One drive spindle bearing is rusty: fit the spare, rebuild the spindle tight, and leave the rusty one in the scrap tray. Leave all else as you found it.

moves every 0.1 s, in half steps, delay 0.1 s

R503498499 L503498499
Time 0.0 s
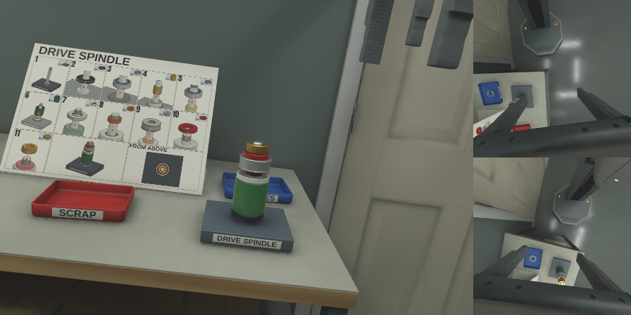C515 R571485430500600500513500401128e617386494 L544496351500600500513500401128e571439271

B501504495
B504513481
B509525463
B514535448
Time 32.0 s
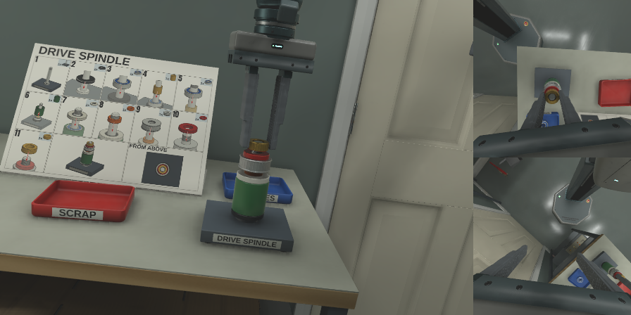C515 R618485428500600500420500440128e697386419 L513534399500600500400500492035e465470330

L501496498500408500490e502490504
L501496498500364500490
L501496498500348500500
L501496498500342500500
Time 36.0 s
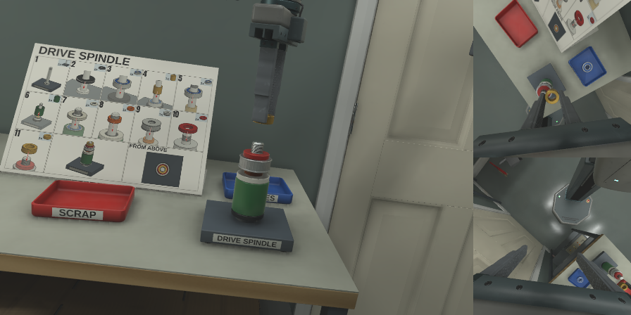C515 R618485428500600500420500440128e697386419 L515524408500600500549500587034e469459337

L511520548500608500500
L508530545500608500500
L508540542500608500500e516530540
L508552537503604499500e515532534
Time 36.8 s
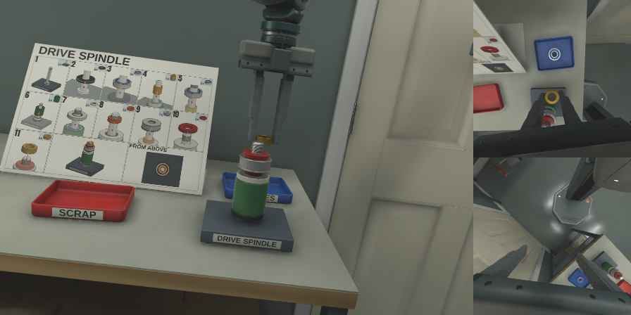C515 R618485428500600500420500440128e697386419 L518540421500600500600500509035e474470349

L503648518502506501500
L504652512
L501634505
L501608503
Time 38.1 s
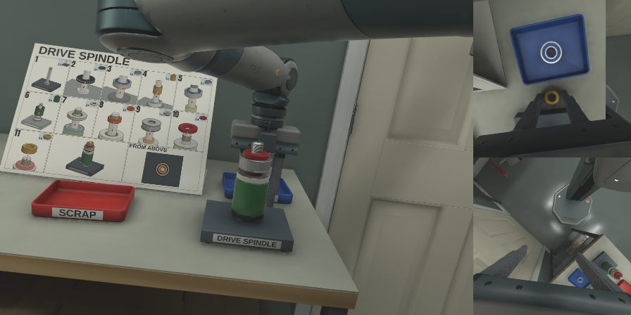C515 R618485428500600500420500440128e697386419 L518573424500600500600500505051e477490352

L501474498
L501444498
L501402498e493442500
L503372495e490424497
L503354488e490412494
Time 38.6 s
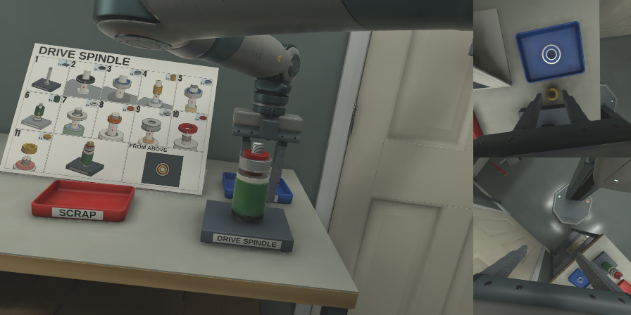C515 R618485428500600500420500440128e697386419 L518562425500600500600500506052e476483352

L501346479498500499526
L495344465
L490350450
L485368424
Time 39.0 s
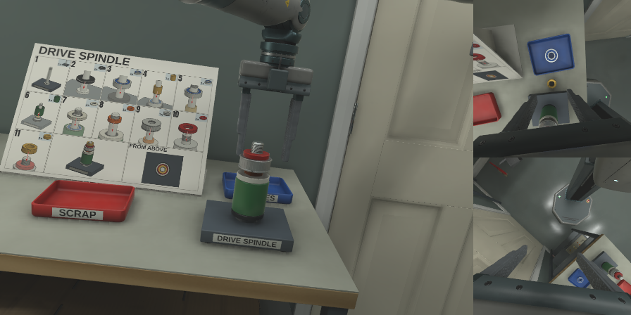C515 R618485428500600500420500440128e697386419 L518539421500600500600500506078e473469348

L480394400
L480442386
L480492386
L485550412
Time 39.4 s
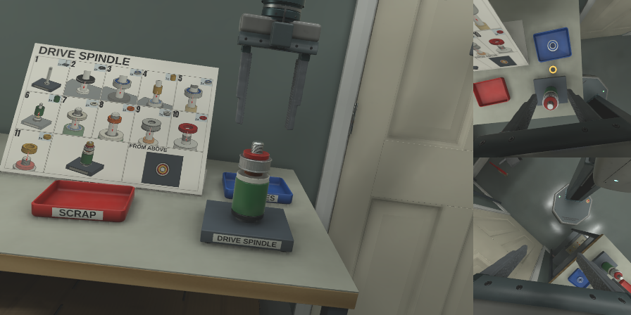C515 R618485428500600500420500440128e697386419 L515526405500600500600500506078e468463335

L491596445
L498628476e490568485
L501638491
L502624497
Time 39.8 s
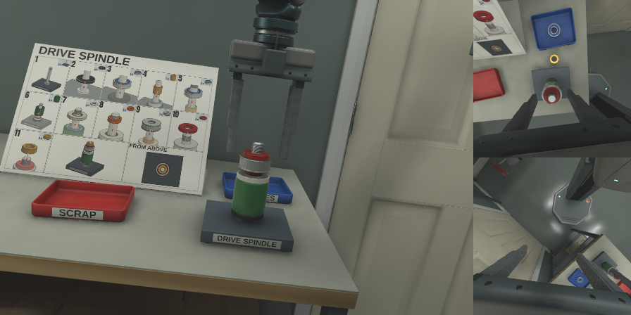C515 R618485428500600500420500440128e697386419 L514543399500600500600500506078e465472330

L503600495
L502566497
L500538496
hold
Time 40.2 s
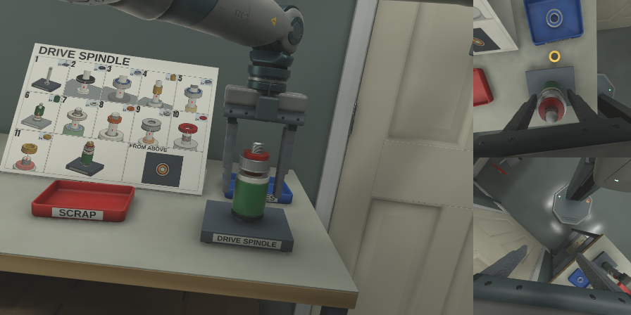C515 R618485428500600500420500440128e697386419 L514556399500600499600500506078e465480330

L501506498
L501502498
L501500498502500501460
L501500498502500501460
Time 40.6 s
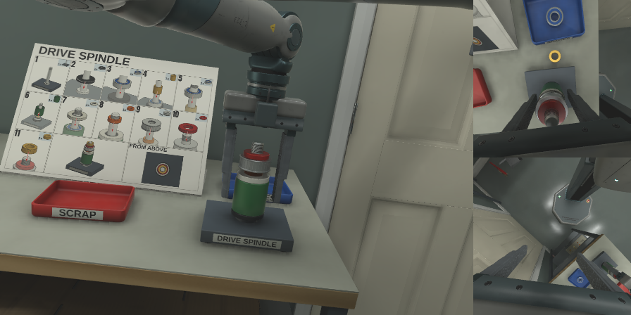C515 R618485428500600500420500440128e697386419 L514557399500600500600500506057e465480330

L501498498500500500460
L501498498500500500490
L501498498500500500490
L501498498500500500490
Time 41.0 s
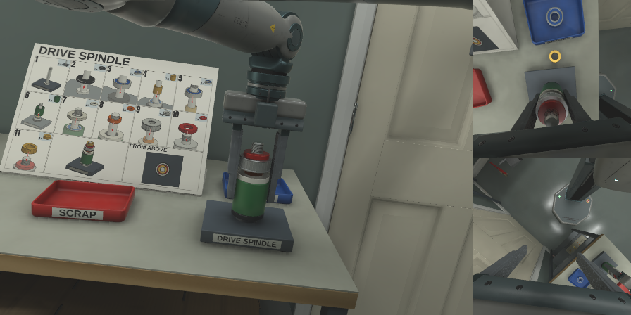C515 R618485428500600500420500440128e697386419 L514557399500600500600500506057e465480330

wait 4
L501474498
L500446500
L500414500
L500392500
L501382498e499432497
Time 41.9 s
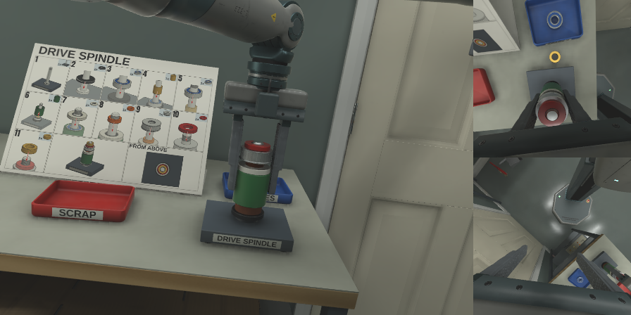C515 R618485428500600500420500440128e697386419 L513550399500600500600500506057e465475329

L501378498
L499378497
L495382497
L469402489
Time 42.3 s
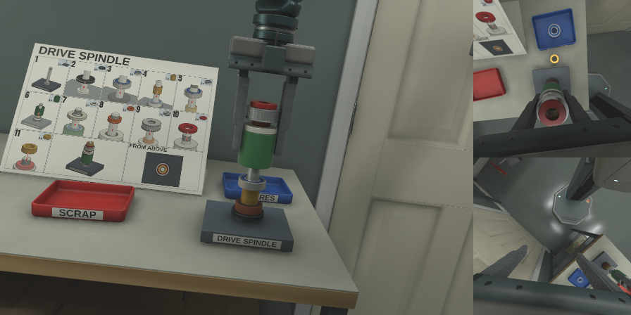C515 R618485428500600500420500440128e697386418 L513531399500600500600500506057e465465329

L442428480
L415458470
L399484466
L392510466e482514429
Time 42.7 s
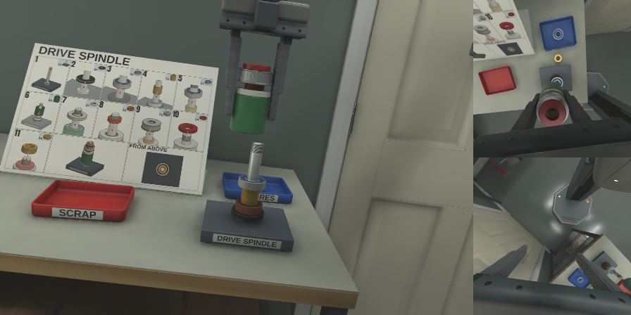C515 R618485428500600500420500440128e697386419 L504521396500600500600500506057e463462321

L396532468e484520432
L405556471
L419576475
L435592480
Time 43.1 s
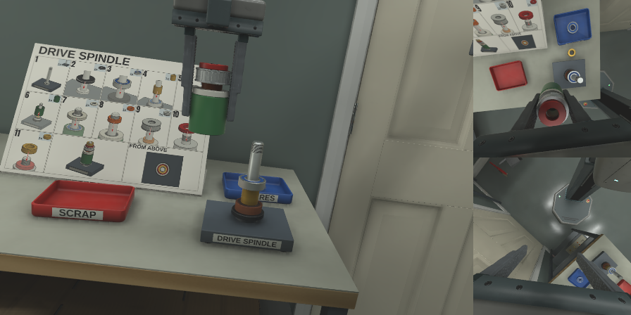C515 R618485428500600500420500440128e697386419 L487528392501600499600499506057e461466311

L447600483
L460608485
L471610490
L482614491
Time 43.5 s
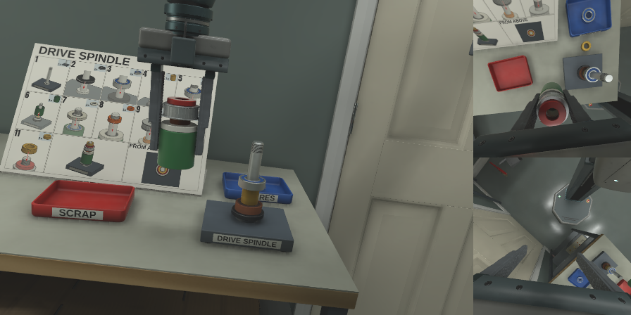C515 R618485428500600500420500440128e697386418 L480542390501600499600499506057e460474307

L491612492e501548498
L495602492
L498584496
L501562498
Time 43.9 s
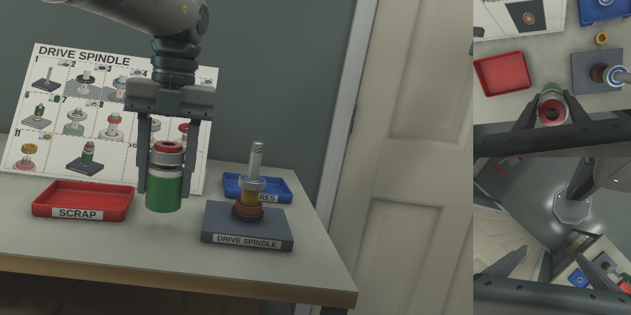C515 R618485428500600500420500440128e697386418 L478560389500600499600500506057e460481307

L500540500
L502526501
L500518500
L501512498
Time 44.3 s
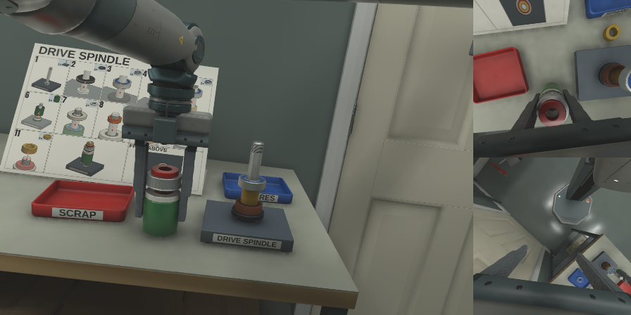C515 R618485428500600500420500440128e697386419 L478567389500600500600500506057e461484307

L501508498
hold
L500510500500500500516
hold
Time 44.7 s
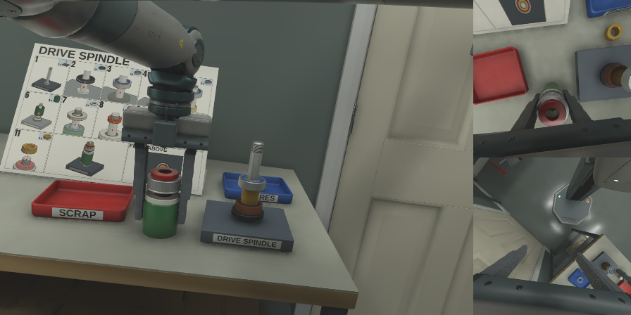C515 R618485428500600500420500440128e697386419 L478567389500600500600500506057e461484307

hold
hold
hold
hold
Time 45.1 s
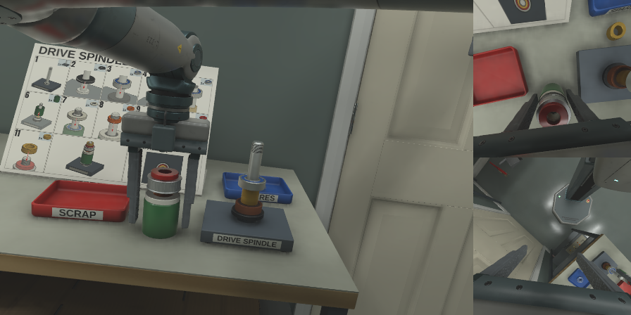C515 R618485428500600500420500440128e697386419 L477569389500600499600500506073e461485307

hold
L501476498
L501450498
L501412498
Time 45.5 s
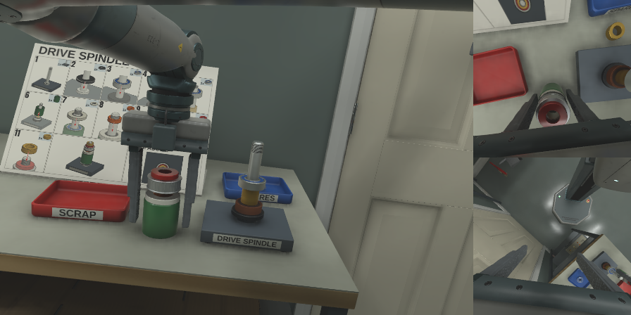C515 R618485428500600500420500440128e697386419 L477568389500600500600500506073e461484307

L504384498
L501366498
Re495498504 L505358499e500434500
L519360504e501432510
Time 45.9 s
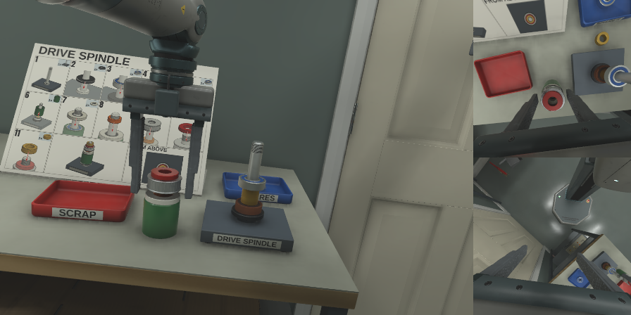C515 R618485428500600500420500440128e697386419 L477551389500600500600500506073e460476306

L538366511500500500493
L568386519
L594408526
L617436530
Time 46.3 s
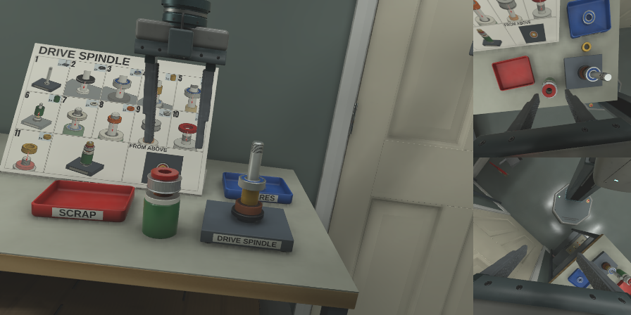C515 R618485428500600500420500440128e697386419 L483531391500600500600500506066e461467310

L631460534
L636486537
L630508536e524492593
L600542527
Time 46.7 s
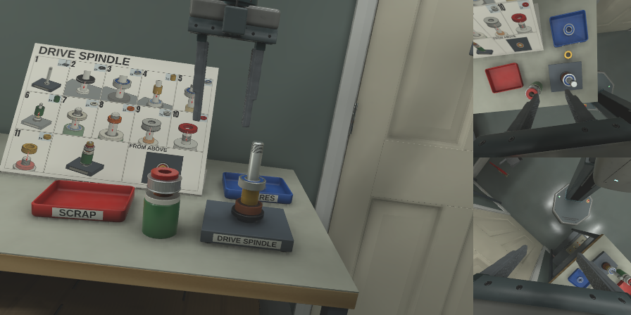C515 R618485428500600500420500440128e697386419 L502525396500600500600500506066e464464323

L565572516
L534602506
L516618500
L505612499
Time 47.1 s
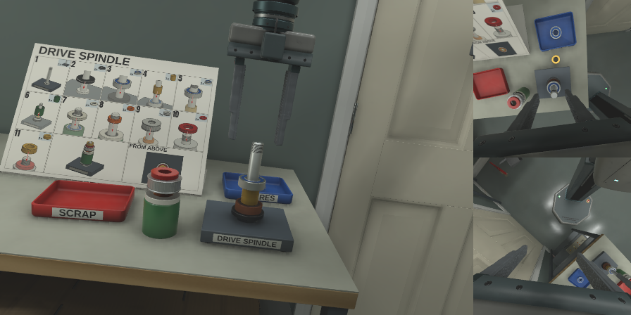C515 R618485428500600500420500440128e697386419 L513536399500600500600500506066e465470330

L502590497
L502558497
L502532497
L501514498
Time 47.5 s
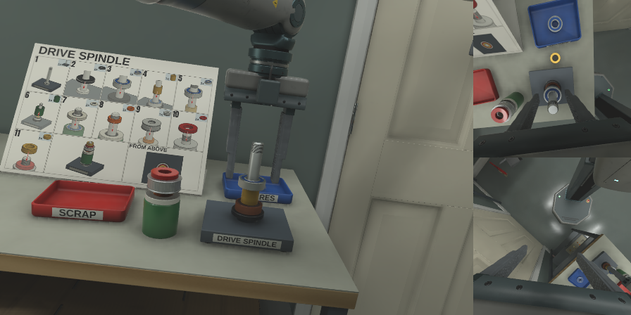C515 R618485428500600500420500440128e697386419 L513550399500600500600500506066e465477330

hold
hold
L501500498500500500460
L501498498500500500460
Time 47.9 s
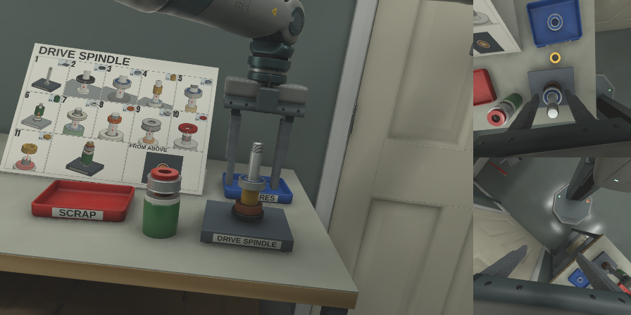C515 R618485428500600500420500440128e697386419 L513551399500600500600500506061e465478329

L499498497500500500460
L499498497500500500490
L499498497500500500490
L499498497500500500490
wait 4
L499474497
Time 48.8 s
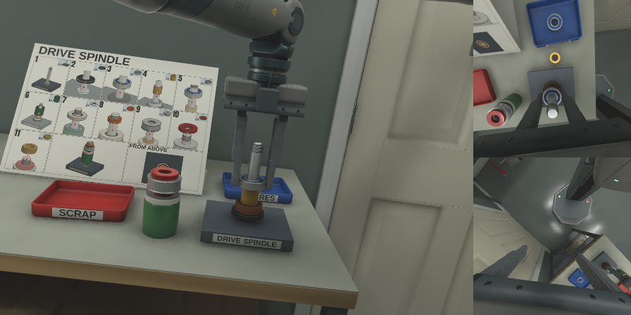C515 R618485428500600500420500440128e697386419 L513551399501600500600499506046e465478329

L499446497e498466503
L498408499e502440504
L499382497e501428498
L499372490
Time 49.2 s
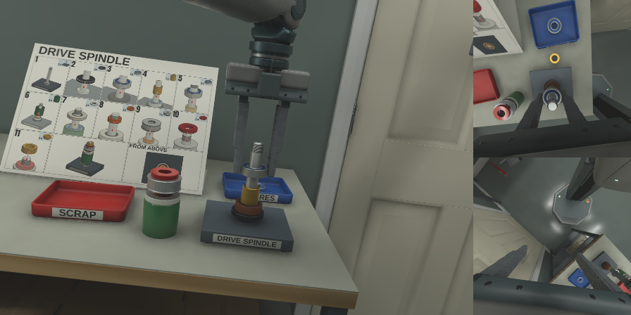C515 R618485428500600500420500440128e697386419 L513541399501600500600499506046e465471329

L498380476
L496414440
L496456402499500502500
L496510386
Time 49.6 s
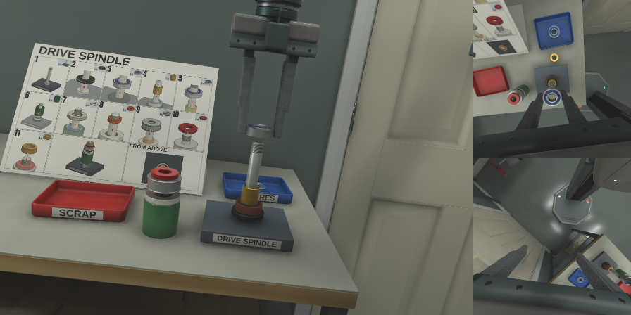C515 R618485428500600499420500440128e697387418 L513527393500600500600500506046e464463323

L497556391
L499594411
L500618433e487564443
L501630452
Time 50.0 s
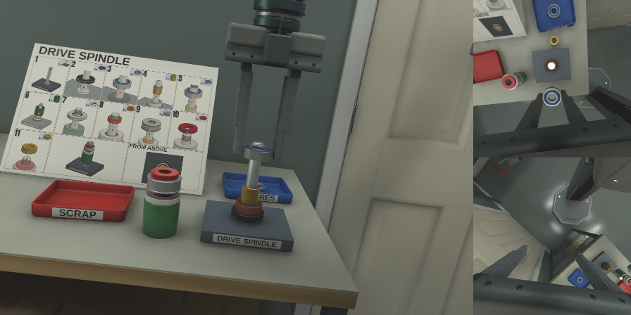C515 R618485427500600500420500440128e697387419 L512538378500600500600500506046e461470311

L503634464
L503636476
L504634486
L503616490e503562495
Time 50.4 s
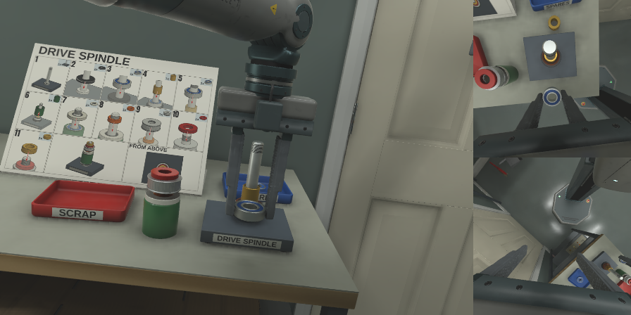C515 R618485428500600500420500440128e697387418 L512559374500600499600500506046e461482308

L502592492
L502562497
L502538497
L501520498
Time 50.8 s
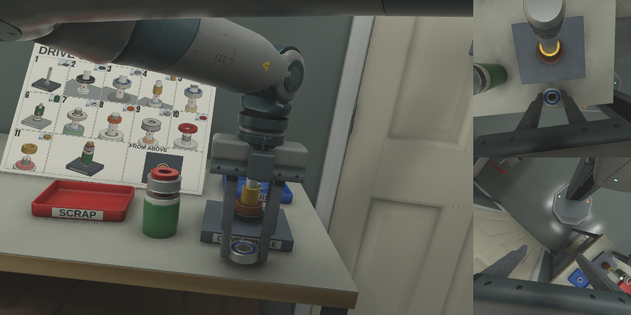C515 R618485428500600500420500440128e697386419 L512572373500600500600500506046e461489307

L501510498500500500516
hold
hold
hold
hold
